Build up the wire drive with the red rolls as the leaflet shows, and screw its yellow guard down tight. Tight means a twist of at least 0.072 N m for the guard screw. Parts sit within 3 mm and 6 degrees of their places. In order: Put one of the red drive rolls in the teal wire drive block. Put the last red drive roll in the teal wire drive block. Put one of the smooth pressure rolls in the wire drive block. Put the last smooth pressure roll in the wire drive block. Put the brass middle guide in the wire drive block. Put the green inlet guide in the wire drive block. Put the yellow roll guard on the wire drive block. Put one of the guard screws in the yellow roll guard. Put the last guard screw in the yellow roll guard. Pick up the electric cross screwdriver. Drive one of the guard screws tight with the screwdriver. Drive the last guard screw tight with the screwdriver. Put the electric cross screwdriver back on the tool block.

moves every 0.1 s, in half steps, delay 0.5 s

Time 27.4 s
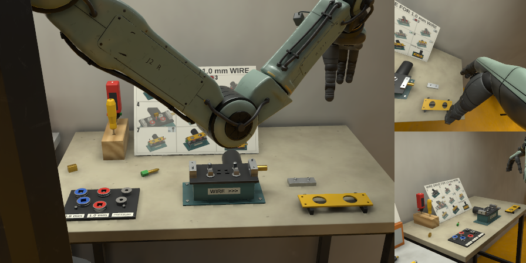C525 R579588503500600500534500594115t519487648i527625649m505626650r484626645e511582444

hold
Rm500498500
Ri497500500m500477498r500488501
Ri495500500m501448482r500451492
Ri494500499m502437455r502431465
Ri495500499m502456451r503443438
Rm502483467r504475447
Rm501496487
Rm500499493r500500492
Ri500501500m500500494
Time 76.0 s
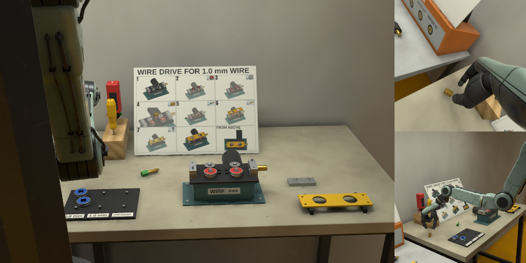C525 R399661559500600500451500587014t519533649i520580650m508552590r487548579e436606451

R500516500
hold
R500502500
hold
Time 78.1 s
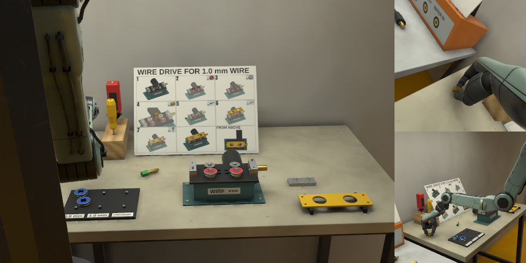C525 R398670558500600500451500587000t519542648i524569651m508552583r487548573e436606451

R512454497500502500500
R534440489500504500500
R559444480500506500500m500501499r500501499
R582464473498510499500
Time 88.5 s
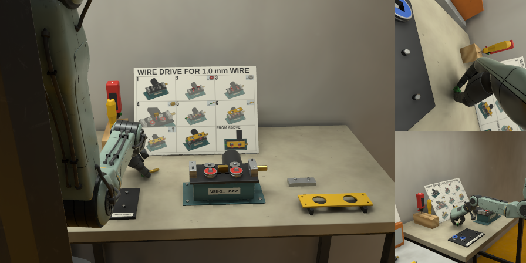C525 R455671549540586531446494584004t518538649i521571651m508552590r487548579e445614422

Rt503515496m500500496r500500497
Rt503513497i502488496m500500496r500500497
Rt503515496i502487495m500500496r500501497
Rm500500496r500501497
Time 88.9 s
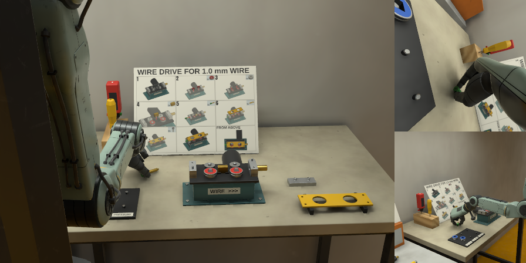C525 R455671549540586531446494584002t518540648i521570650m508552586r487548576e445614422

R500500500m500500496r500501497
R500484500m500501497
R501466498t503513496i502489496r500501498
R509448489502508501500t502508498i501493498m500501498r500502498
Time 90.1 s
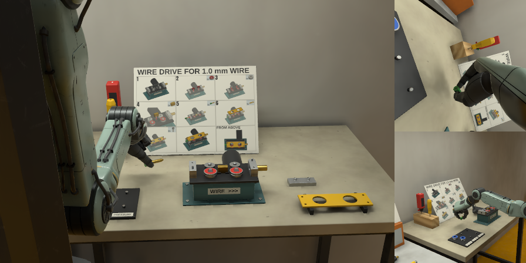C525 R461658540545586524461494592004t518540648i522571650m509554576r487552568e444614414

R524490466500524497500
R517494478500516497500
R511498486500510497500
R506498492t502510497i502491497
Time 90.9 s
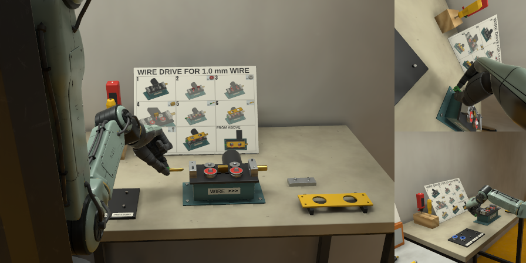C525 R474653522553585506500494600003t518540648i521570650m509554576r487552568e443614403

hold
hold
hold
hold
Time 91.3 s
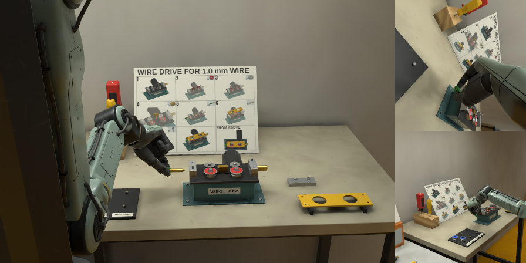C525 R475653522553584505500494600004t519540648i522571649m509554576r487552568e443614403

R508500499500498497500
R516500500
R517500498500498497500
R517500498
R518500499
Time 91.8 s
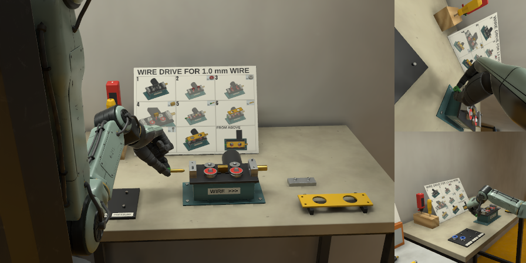C525 R475653522554584505500494600004t519539649i522571650m509554576r487552568e443614403

R520500500
R524500501
R528500499
R526500500
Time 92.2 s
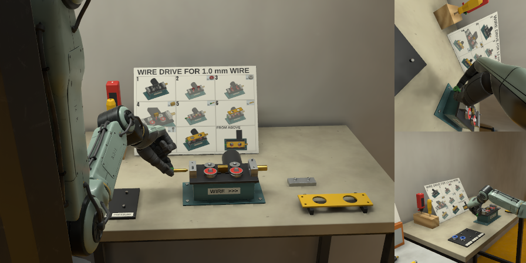C525 R478653522555583506498494600004t519539649i522571650m509554576r487552568e443614403

R520500500
R512500501
hold
R500500500
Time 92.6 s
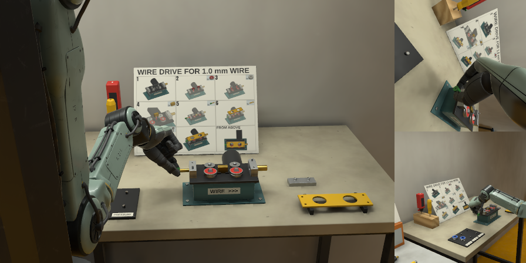C525 R483653522555583506498494600004t519539649i522571650m509554576r487552568e442614404

hold
Rt500505499i500495499
Rt500502500i500498500
Rt500499500i500501500
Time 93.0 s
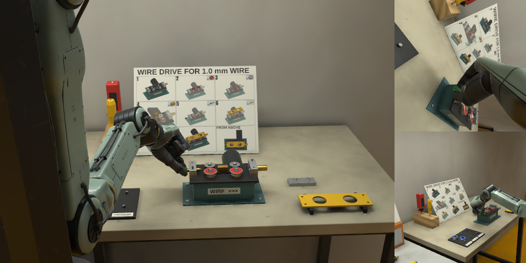C525 R486653522555583506498494600004t519539649i522571650m509554577r487552568e442614405

hold
Rt500499500
Rt501499500i500501500
Rt501497500i500503500
Rt501495500i499507500m500499503r500499503
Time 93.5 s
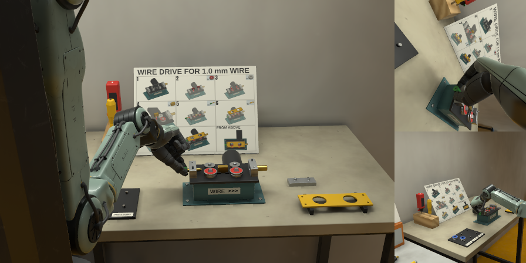C525 R486653522555583506498494600005t518539649i522571651m509554577r487552568e442614405

Rm500500505r500499506
Rt500498500i499503500m500499508r500499506
Rm499500505r500499506
Rr500498505
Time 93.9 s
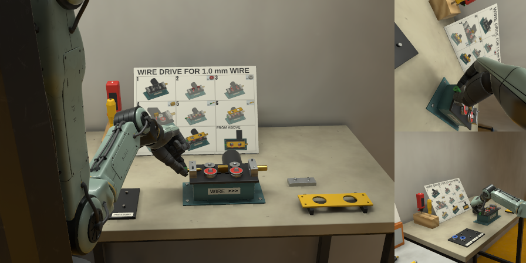C525 R486653522555583506498494600007t519537649i522573650m509554577r487552568e442614405

R498500499m500500503r500498505
R484502498
R472504493m500500503
R471504482m500500502
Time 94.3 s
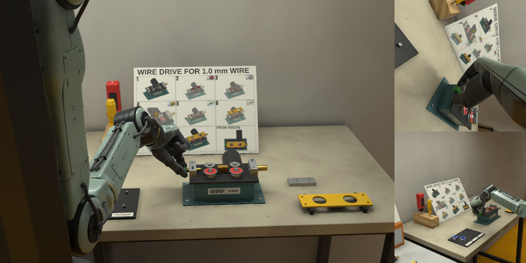C525 R486653522555583506498494600014t519533649i521579650m509553584r487550574e442614405

R479502471m500500502
R496500476
R508500486
R514500496
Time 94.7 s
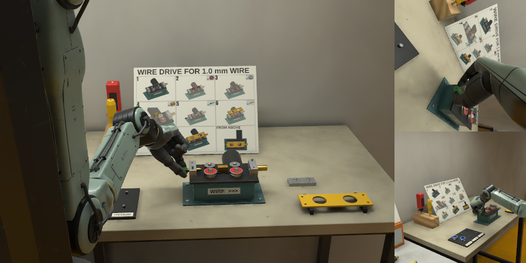C525 R484654522555583506498494600014t519533649i521579650m508553587r487548580e442614403

R514500501
R510500500
Ri499501500
hold
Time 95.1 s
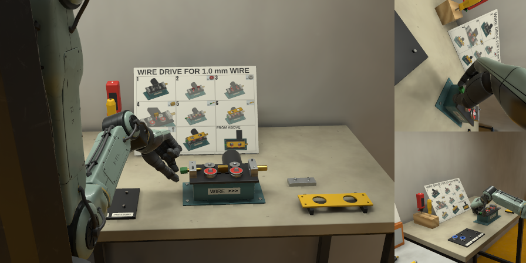C525 R481654517555583506498494600014t519533649i521579650m508553589r487548580e442613398

hold
R500484500i498501500
R496462502
R505442517498496503500
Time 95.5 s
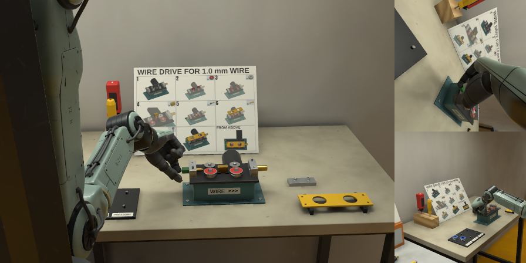C525 R483654516555583506498494600013t519533649i521578650m508553589r487548580e441613398

R517432531495492509500
R532446540496490512500i500500499
R542468543496488512500i500500499
R537482534495492509500i500500501
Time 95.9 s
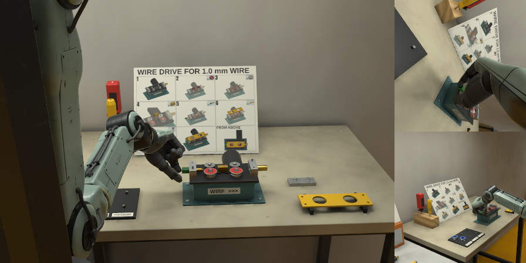C525 R482651516555583506498494600014t519533649i520578650m508553589r487548580e442613399

R524488519497496508500i500500501
R509494507
hold
hold
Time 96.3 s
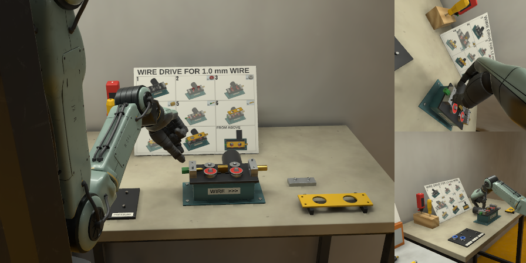C525 R487639523549587507492496600014t519533649i520578650m508553589r487548580e444614413

hold
Ri500501500
R500500500500498500500t500496501i500507501m499499505
Rt500482503i501520503m498506527
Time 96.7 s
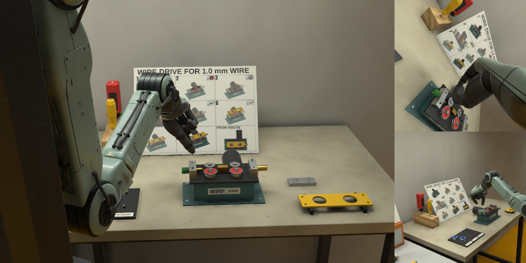C525 R491637527545589507489498599014t519533649i521579650m508553589r487548580e446614418

Rt500466501i504532501m498532551
Rt501462497i507533498m501560549
Rt501473496i505523497m501558529
Ri506513497m501539508
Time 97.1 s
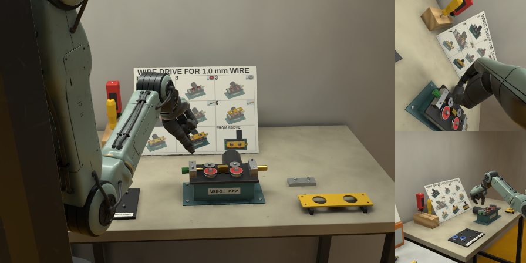C525 R491637527545589507488498599014t519533649i521579650m508553589r487548580e446614418

Rm501518501
Rm501508499
Rm500503499
hold
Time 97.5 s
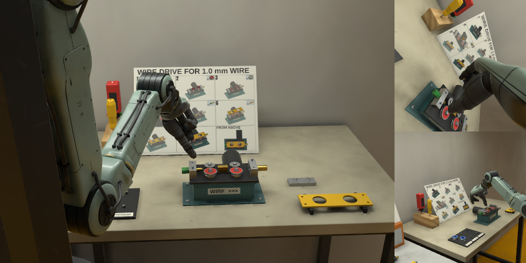C525 R491637527545589507488498599093t519495649i526617651m507598647r487548580e446614418

B500500494
B500500484
B500500474
R503500500 B500500464
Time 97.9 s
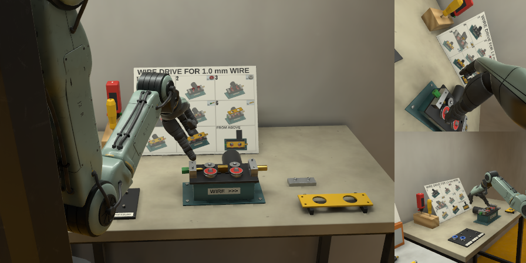C525 R491637527545589507488498599115t520487648i531622650m508625650r487548580e446614418

B500500455
R501500498 B500500448
R501500498 B500500444
R501500498500502500500 B500500441
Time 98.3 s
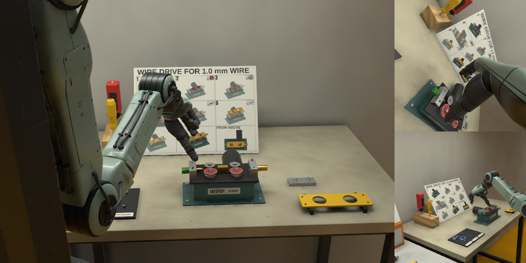C525 R495637526545589506491498600115t520487648i531622650m508626650r487548580e447614417

B500500439
B500500439
B500500443
B500500448
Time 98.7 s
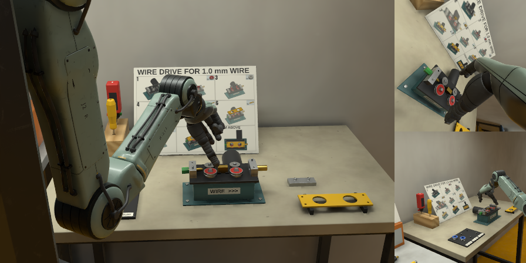C525 R514637516546589499505498600115t520487648i531622650m508626650r487548580e450614416

B500500454
B500500463
B500500473
R499500502 B500500483
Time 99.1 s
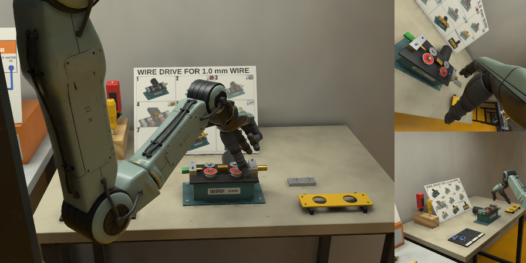C525 R536637499544589490525498597115t520487648i531622650m508626650r487548580e454614413

R498500503 B501500493
B509500499
B522500500
R505502504500498500500 B532500500
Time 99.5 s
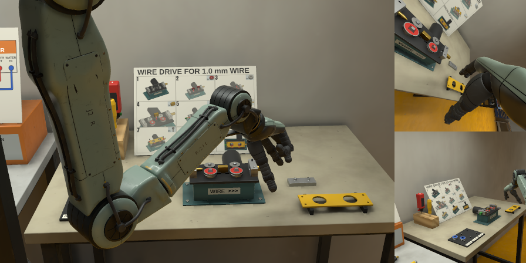C525 R549637485543589485537498593115t520487648i531622650m508626650r487548580e456614411

B534500501
B526500501
B512500500
hold
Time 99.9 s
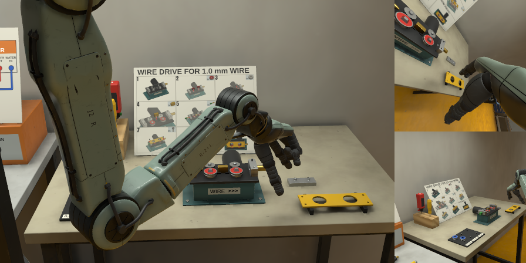C525 R552637484543589484539498592115t520487648i531622650m508626650r487548580e460614413

hold
hold
hold
hold
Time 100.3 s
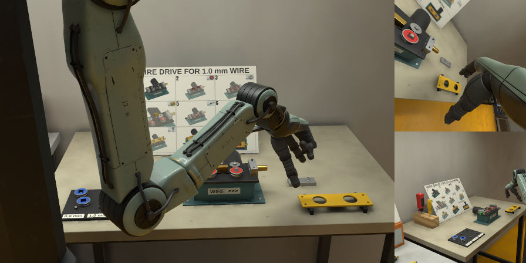C525 R563638494542589484539499592115t520487648i531622650m508626650r487548580e468614420

hold
hold
R507504501500496503500t500506501i500500499m500498500
R522514507501492508500t500509501i500496500m500494500
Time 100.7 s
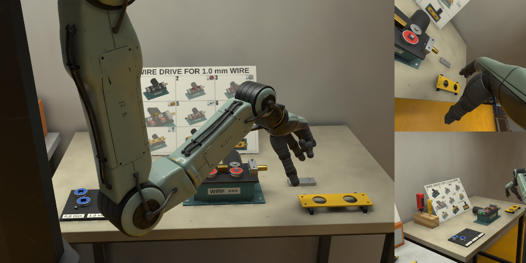C525 R561637493543589484539498592115t520487648i531622650m508626650r487548580e468614420

R539522515502488517500t500511500i500494499m500491500
R552528518504482521500t500510500i500495498m500490500
R556530519504480521500t499510500i500496498m500490500
R558532517504478524500i500495499m500490500
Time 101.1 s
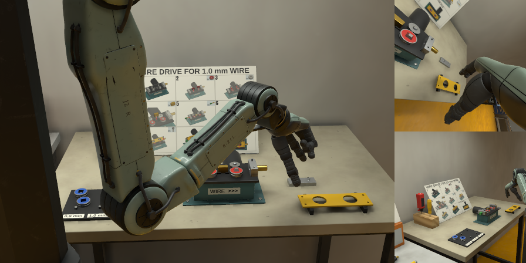C525 R562637493543589484538498592115t520487648i531622650m508626650r487548580e469614421

R558532517504478524500t500506500i501495500m500495500
R558532520506480522500i500495500m500495500
R554528519504482521500t500501500i500499500m500499500
R549524516504482518500t500504500i500497500m500497500r500500499
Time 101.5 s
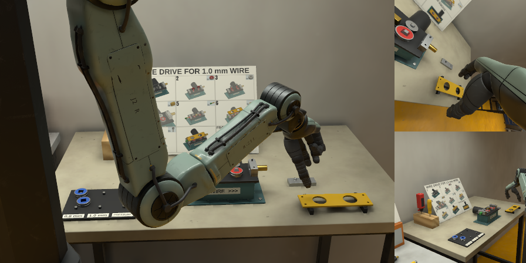C525 R571643497532594490528501596093t520501648i530612650m508615650r487548580e482612428

R543522513505484517500t500501500i500499500m500499500r500501500
R537522514503486515500t500501500i500499500
R530518511503490512500t500499500i500498500m500498500r500500501
R522510507502494507500
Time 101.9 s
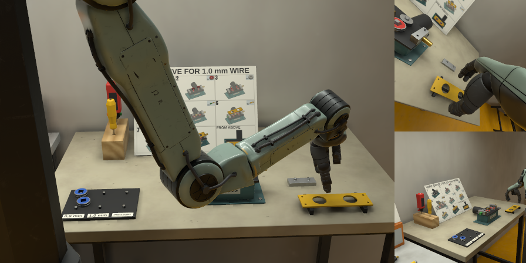C525 R583651501516599496511502599079t520508649i531606650m508606650r487548580e502605435

R512506504502496504500
hold
hold
hold
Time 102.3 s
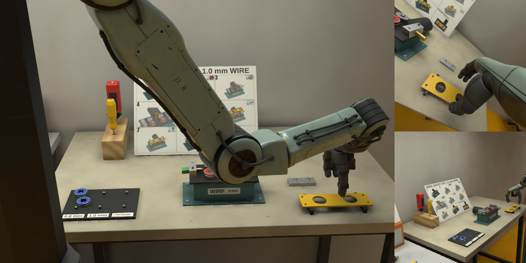C525 R591656505503600499499501600076t520510649i531605650m508605650r487549580e518595440

hold
hold
hold
hold
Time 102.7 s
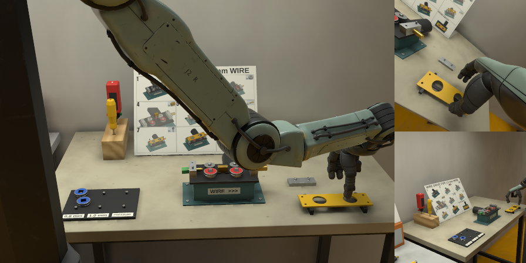C525 R594657506500600501496499600075t520509649i531603650m508603650r487548580e521593441

R493510499
R488522499
R486530499
R489530501
R492530501
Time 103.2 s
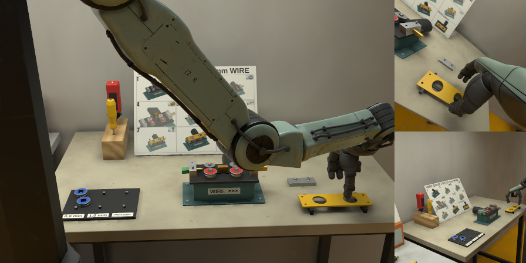C525 R594657506500600501496499600075t520509649i531603650m508603650r487548580e521593441

R496528499498502499500
R498522499
R498518499500500500500
hold
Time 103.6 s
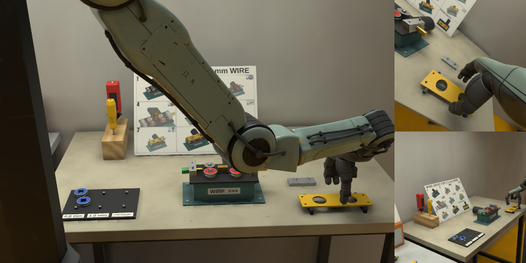C525 R591663506500600501496499600075t520509649i531603650m508603650r487548580e519595441

R500502500
hold
Rt500502500i500498500m500498500
Rt500505500i500495500m500495500
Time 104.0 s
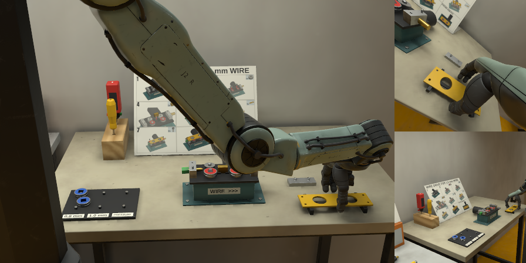C525 R590668505500600500497500600075t520509649i531603650m508603650r487548580e519595441

Rt500505500i500495500
Rt500505500i500495500m500495500
Rt500504500i500495500m500495500
Rt500504500i500495500m500495500
Rt500504500i500495500m500495500
Rt500504500i500495500m500495500
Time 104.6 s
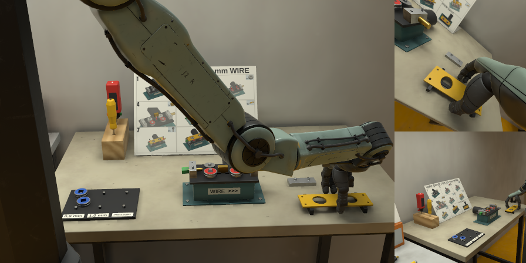C525 R590669505500600500497500600068t520512649i531600650m508600650r487548580e519595441

Rt500499500i501500500m501500500
Rt500506500i500498500m500498500r500500498
Rt501512499i499496500m500496499r500500496
Rt501516498i499493499m500493498
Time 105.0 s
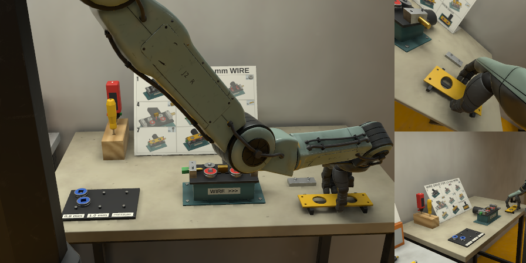C525 R590669505500600500497500600057t520517649i531594650m508594650r487548580e519595441

Rr500500496
Rt501516498i499491499m500491498r500500497
Rr500500497
Rr500501497
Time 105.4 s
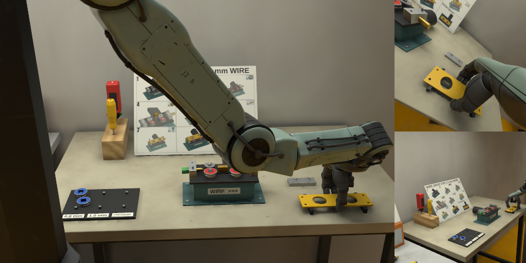C525 R590669505500600500497500600054t520519649i531592650m508592650r487549578e519595441

Rr500501497
R500496500
R500480500r500501497
R497460500
